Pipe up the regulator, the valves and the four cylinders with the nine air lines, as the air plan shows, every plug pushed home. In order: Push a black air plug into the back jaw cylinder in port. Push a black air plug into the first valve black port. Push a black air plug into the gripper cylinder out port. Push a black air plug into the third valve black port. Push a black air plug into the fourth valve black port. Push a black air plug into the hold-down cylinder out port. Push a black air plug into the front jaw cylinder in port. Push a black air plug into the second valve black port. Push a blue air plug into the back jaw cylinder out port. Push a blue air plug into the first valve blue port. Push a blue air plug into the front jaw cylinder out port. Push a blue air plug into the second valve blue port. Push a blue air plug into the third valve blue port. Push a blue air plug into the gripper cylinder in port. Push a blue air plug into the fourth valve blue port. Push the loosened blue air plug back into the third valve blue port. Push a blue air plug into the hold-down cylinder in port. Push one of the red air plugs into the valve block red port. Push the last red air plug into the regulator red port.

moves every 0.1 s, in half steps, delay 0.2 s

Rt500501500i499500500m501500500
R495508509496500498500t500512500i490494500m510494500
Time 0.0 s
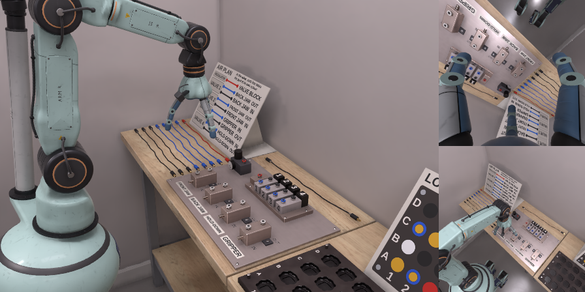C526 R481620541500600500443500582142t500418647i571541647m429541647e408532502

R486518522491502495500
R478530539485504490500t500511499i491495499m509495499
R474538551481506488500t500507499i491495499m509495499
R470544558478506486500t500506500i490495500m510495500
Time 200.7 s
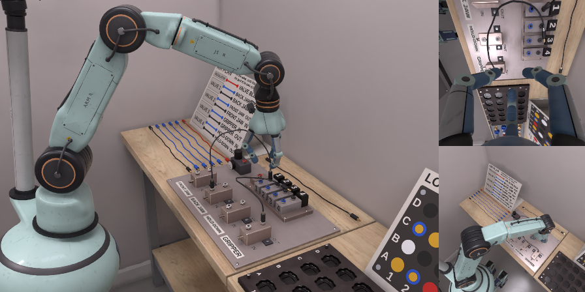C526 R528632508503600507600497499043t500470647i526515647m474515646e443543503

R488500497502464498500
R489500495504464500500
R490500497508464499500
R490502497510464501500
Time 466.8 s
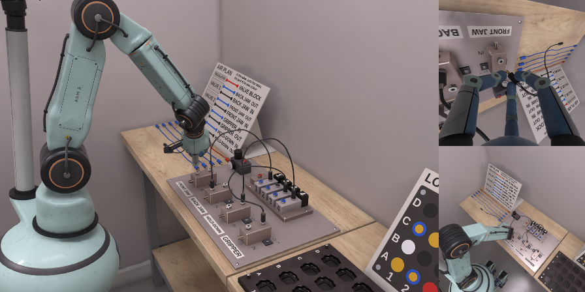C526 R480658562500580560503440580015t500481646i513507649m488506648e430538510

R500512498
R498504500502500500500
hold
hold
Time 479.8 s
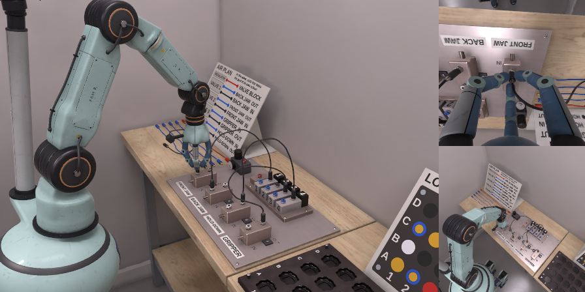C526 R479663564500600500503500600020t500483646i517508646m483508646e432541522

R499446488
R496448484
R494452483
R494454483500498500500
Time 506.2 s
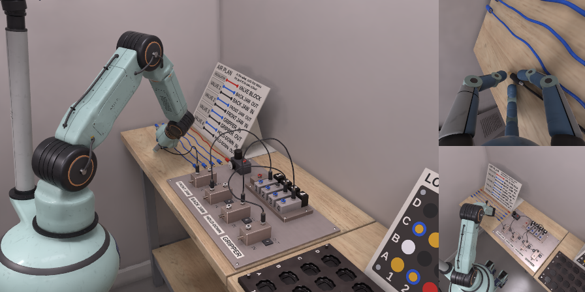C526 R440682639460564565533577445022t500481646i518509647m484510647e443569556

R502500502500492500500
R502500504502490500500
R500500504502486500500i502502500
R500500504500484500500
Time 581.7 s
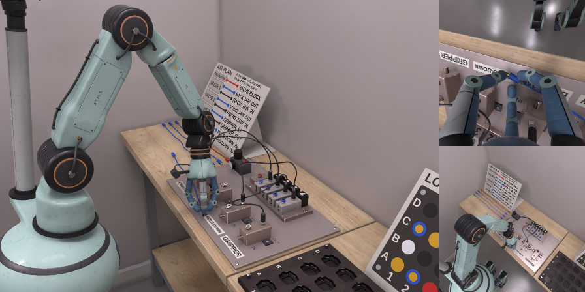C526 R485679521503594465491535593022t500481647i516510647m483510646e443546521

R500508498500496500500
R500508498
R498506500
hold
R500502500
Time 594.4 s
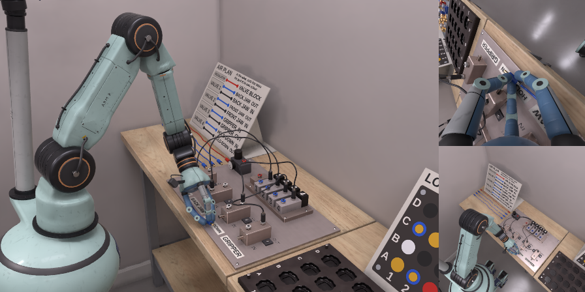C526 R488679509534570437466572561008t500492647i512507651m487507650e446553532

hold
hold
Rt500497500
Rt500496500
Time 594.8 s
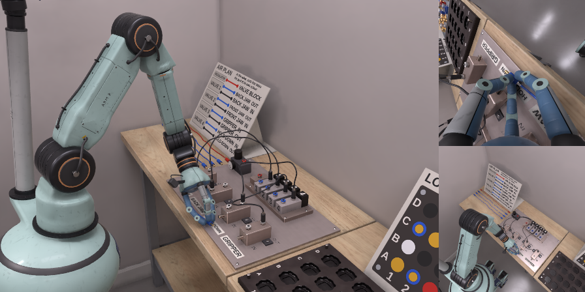C526 R488679509534570437466572561007t500495647i512507651m487507650e446553532

Rt500494500
Rt500497501
Rt500501501
Rt500503500
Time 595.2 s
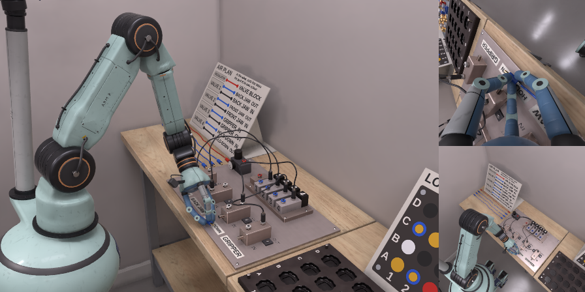C526 R488679509534570437466572561010t500490647i512507651m487507650e446553532

hold
hold
hold
R502494496
R503486490500502500500
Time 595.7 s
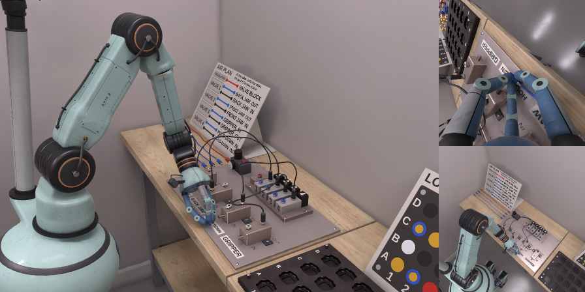C526 R488679509534570437466572561008t500492647i512507651m487507650e446553532

R504476485
R508470483
R508468483500502500500
R506466485
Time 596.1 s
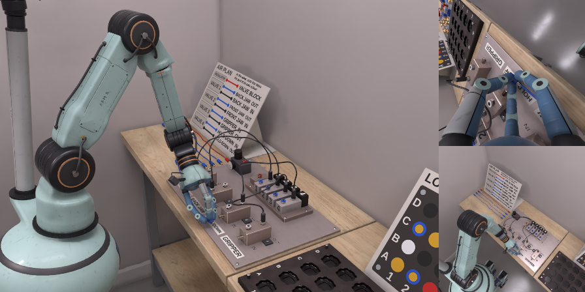C526 R489675507533570437467571562008t500492647i512507651m487507650e444549528

R507464491502504500500
R507460493504506502500
R508460495506506503500
R508462497506504503500
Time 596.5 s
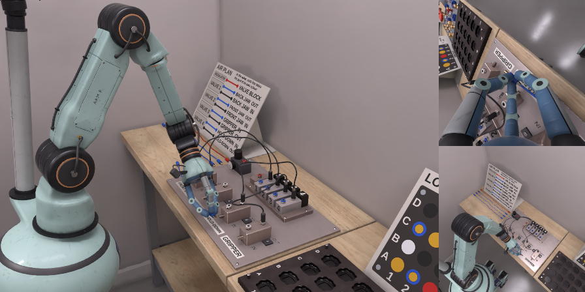C526 R490667504531571437468570564008t500492647i512507651m487507650e438544522

R508462499506504503500
R508462499506506503500
R506464499511506505500
R506466501517506506500
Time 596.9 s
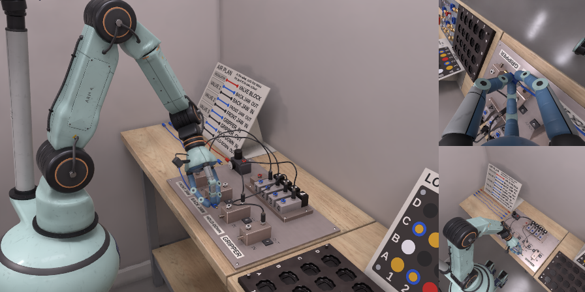C526 R492657504526576441469565570008t500492647i512507651m487507650e432540516

R505466506519506508500
R503466510521506510500
R504470514523504509500
R504472516523504509500
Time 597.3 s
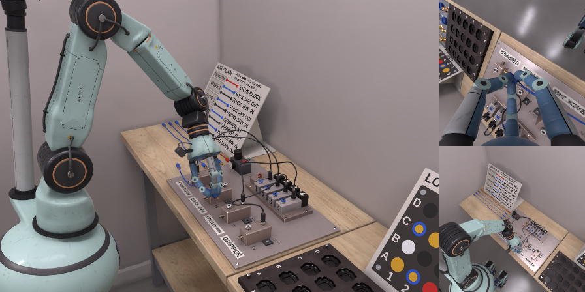C526 R492651506519586452469552580008t500492647i512507651m487507650e425536510

R504476516523504509500
R506480515523504509500
R504486516523504507500
R504490516523506507500
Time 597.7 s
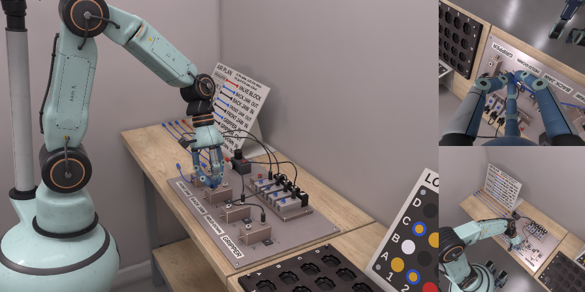C526 R493646509513593465468537587008t500492647i512507651m487507650e421535507

R504492514523506507500
R506492515525504507500
R504492516525504507500
R504492516523504507500
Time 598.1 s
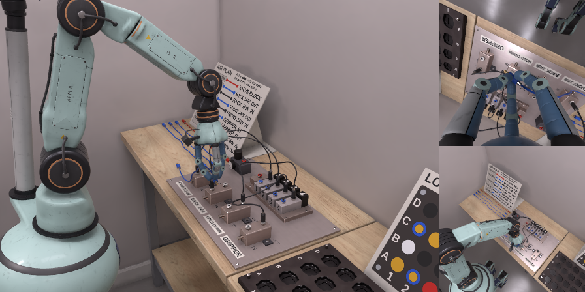C526 R494644513506598482470519593008t500492647i512507651m487507650e420534506

R504494516523504507500
R504496516525504507500
R506496515525504507500
R506496513523504505500
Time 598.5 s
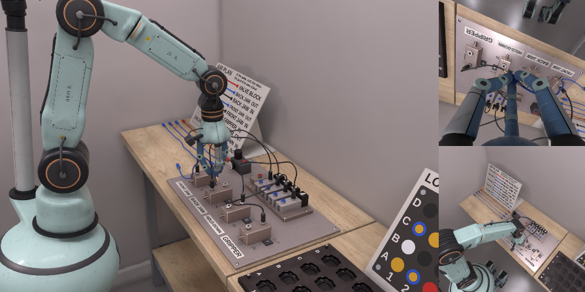C526 R494643517500600499472501596008t500492647i512507651m487507650e421534505

R503498510515502504500
hold
hold
hold
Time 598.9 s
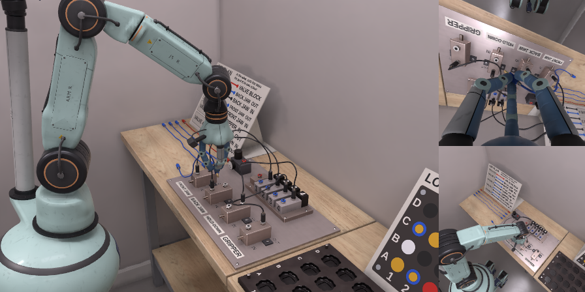C526 R495643519497599510474490596008t500492647i512507651m487507650e423535505

R502500504506502501500
R503500508510504503500
R505500511515504504500
R506500513521504504500
R506502513523504505500
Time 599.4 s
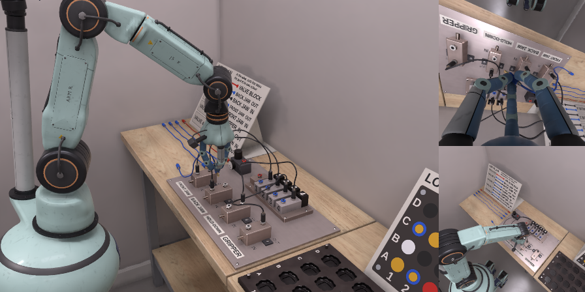C526 R496643521496598517476482595008t500492647i512507651m487507650e424535505

R506502515523506505500
R508502515523506505500
R508504515521504506500
R508504515523506503500
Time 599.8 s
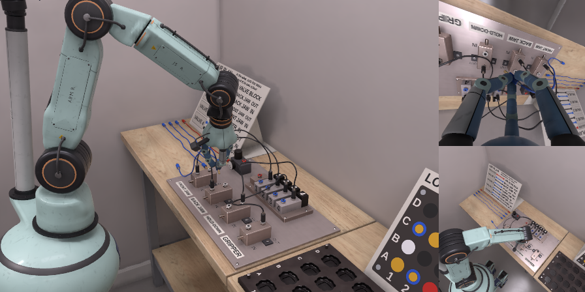C526 R497643524493595531480468593008t500492647i512507651m487507650e428536504

R510506517523506503500
R510508515523506503500
R512510517523506503500
R514514517523506503500
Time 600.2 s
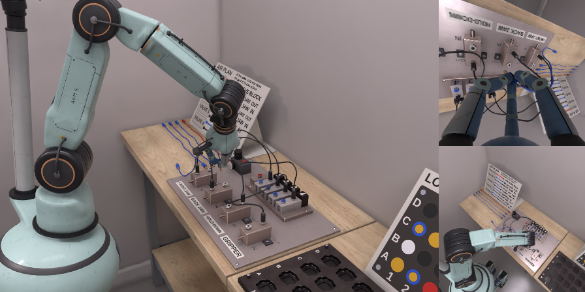C526 R499644528492588547485453587008t500492647i512507651m487507650e434538503

R514516515522506502500
R510516515522506502500
R508518515523506503500
R506518515523504505500
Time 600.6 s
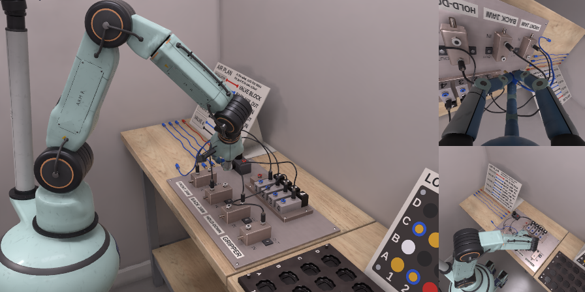C526 R502647533492578563490437577008t500492647i512507651m487507650e441541501

R504520518521502506500
R504524520519500506500
R502526522517498506500
R500528520517496506500
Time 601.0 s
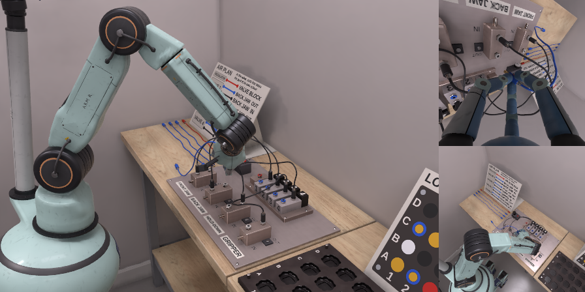C526 R503650536491568573494427568008t500492647i512507651m487507650e449546500

R500530516515496506500
R499534510513498505500
R500534504508498503500
R500526500
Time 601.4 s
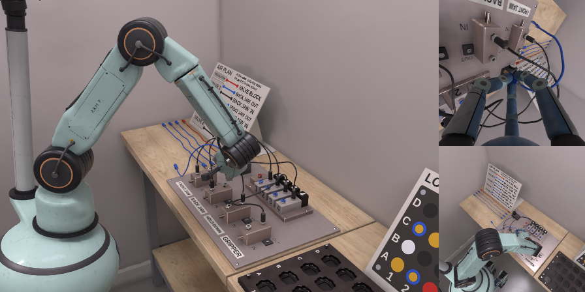C526 R503656541486559580496419559008t500492647i512507651m487507650e458552499

R500518500502500500500
hold
hold
R500500500
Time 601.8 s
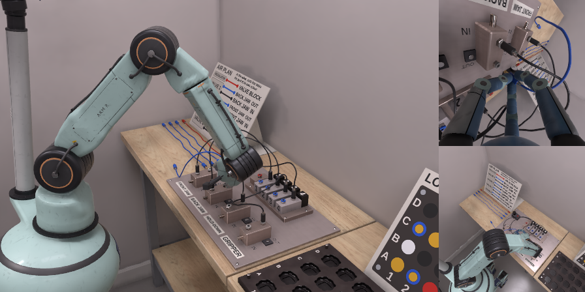C526 R503662541485556582497417556008t500492647i512507651m487507650e462556499

hold
hold
hold
hold
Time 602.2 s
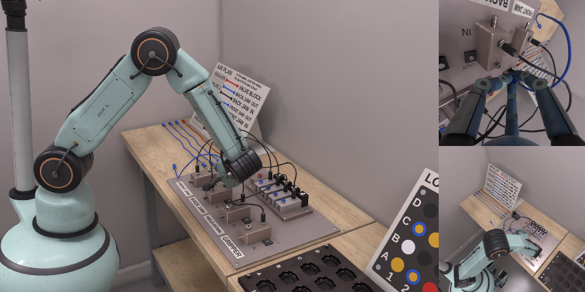C526 R503662541485556581497417556008t500492647i512507651m487507650e462556499

R500504500496498502500
R500510500494498503500
R502512500494498503500
R502512498494496503500
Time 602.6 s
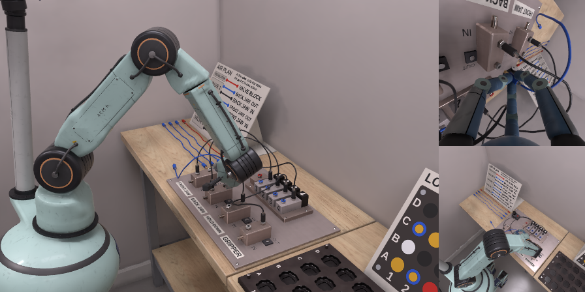C526 R503663541484558580497419558008t500492647i512507651m487507650e462556499

hold
hold
hold
hold
